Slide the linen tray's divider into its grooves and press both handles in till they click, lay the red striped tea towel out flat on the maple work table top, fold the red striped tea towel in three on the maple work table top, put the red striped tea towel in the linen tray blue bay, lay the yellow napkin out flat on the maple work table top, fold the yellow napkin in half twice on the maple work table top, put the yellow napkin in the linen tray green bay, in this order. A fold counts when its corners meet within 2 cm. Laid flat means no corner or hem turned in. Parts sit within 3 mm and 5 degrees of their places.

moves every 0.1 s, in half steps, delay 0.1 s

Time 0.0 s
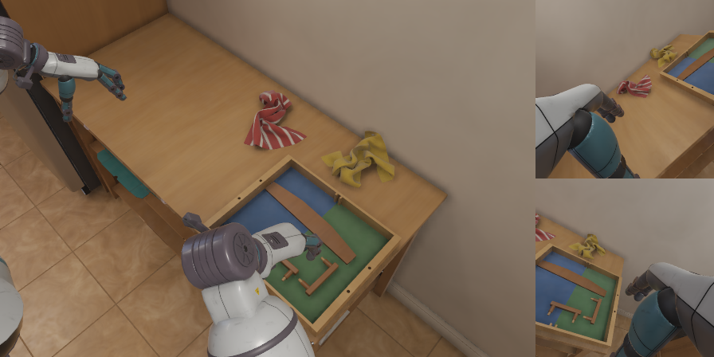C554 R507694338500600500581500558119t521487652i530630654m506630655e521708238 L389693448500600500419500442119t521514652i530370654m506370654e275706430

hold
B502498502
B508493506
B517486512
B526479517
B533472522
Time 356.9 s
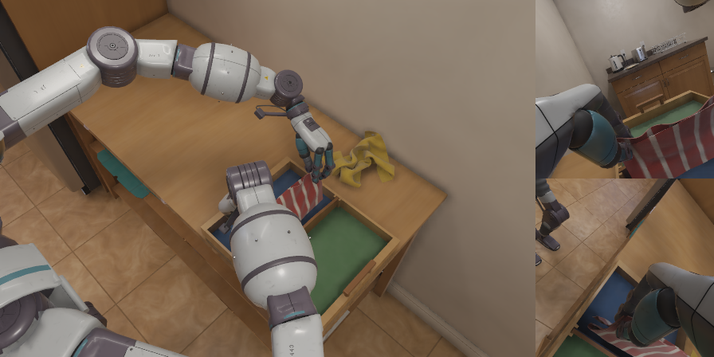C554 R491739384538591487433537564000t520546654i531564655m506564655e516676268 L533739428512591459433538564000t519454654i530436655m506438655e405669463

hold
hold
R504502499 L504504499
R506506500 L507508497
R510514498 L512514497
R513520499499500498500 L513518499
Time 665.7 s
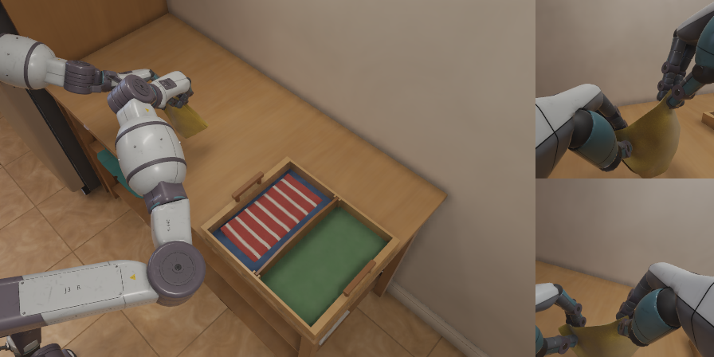C554 R432723483492592539575479563000t520551652i529569657m507554651e454707340 L415741498556581483436530430000t522447650i529429654m506430652e255681495

R505522496517500515500e501532465 L493496509516500517500
R505524496516500517500 L493496509516500517500
R503522497516500517500 L493494509513500516500
R501528497515500516500 L493498509513500516500
R500528500517500515500 L495500509516500517500
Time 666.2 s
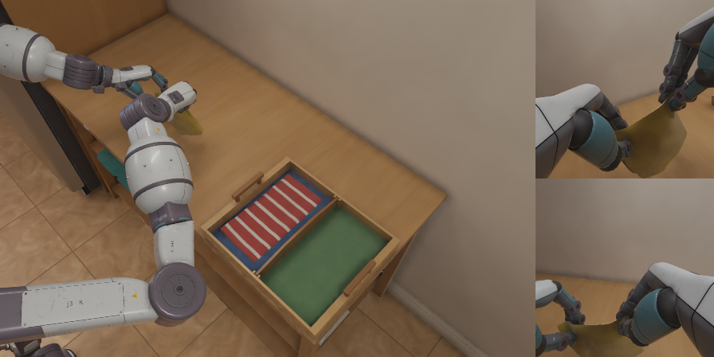C554 R432728483480584551577482561000t520551652i529569657m507554651e454716332 L413740501544590494432529433000t522447650i529429654m506430652e259672495

R500526500517500515500 L497498508516500517500
R500528500515500516500 L497500508516500517500
R500524500515500516500 L497498510515500516500
R498524501514500514500e491530478 L497500508512500514500
R498520501511500511500 L497500508509500512500e519478499
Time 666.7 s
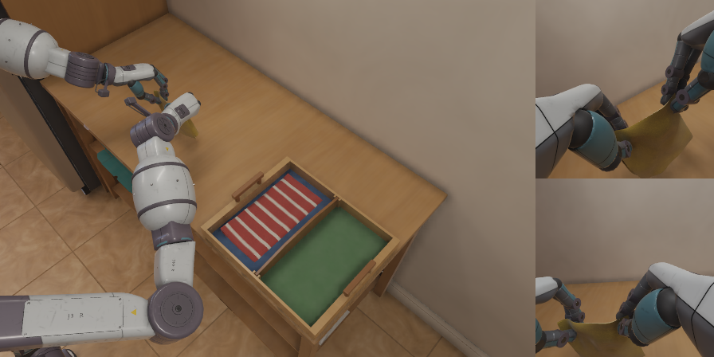C554 R431735484469572562580485559000t520551652i529569657m507554651e451727324 L411740504530595507427528437000t522447650i529429654m506430652e264665495

R501514502507500508500 L498500505507500508500
hold
hold
hold
hold
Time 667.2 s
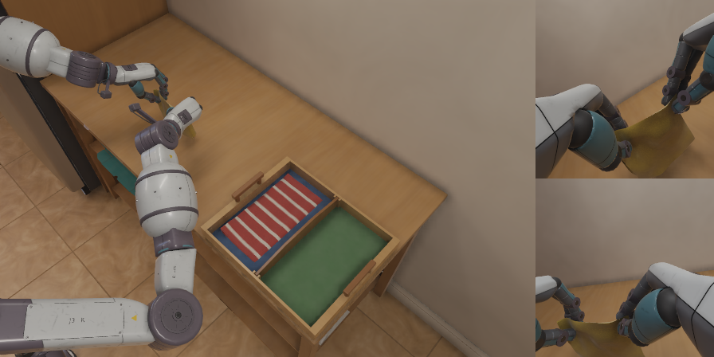C554 R431736484466569564580485558000t520551652i529569657m507554651e450730323 L411740505527596510426528438000t522447650i529429654m506430652e266663495

hold
hold
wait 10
R499504498504500499500 L500502500502500499500
R499506498505500496500 L500506500505500496500
R499512498510500492500 L500512500510500492500
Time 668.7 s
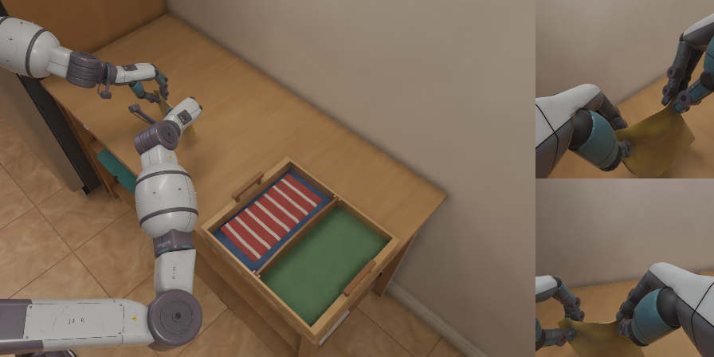C554 R431737484467568565580483558000t520551652i529569657m507554651e450731322 L411741505528595512426529439000t522447650i529429654m506430652e266664495

R500514500513500488500 L498516501513500488500
R500520500516500485500 L498522501516500485500
R502518499516500485500 L500522500517500484500
R500520496517500484500 L497522497517500484500
R496522491517502484500 L494520496516500485500
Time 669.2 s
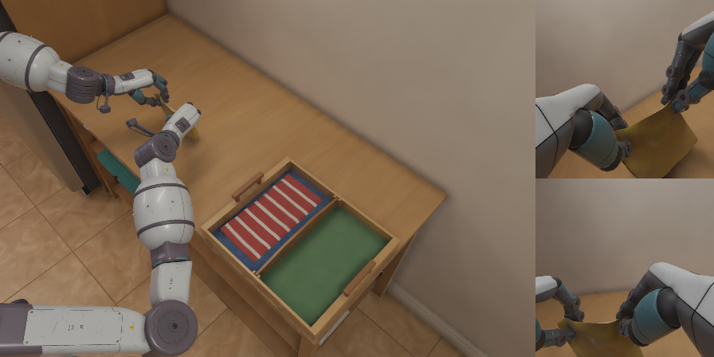C554 R432741484475564573577467555000t520551652i529569657m507554651e445739319 L411745505539589524431545444000t522447650i529429654m506430652e262675496

R490524485516502485500e472548473 L488522487516500485500e482544499
R484520481516500487500 L484522483516500485500i500514495
R479520474514500488500 L478522478514500486500
R474524472513500488500 L476522477512500487500
R472524473512500491500 L475522476510500487500m500503499
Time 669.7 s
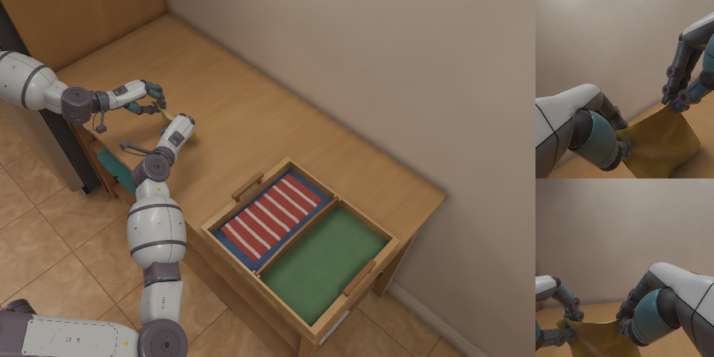C554 R428746480482557580572452550000t520551652i529569657m507554651e438751311 L408750501549581534437559450000t522447650i530429654m506430652e257686495

R472526473510500492500 L475522476509500490500e479530496
R474526472508500493500 L475524476508500493500
R473526470507500495500e468534468 L475524476507500495500
R473528470505500496500 L475526476505500496500
R473530470 L475524476
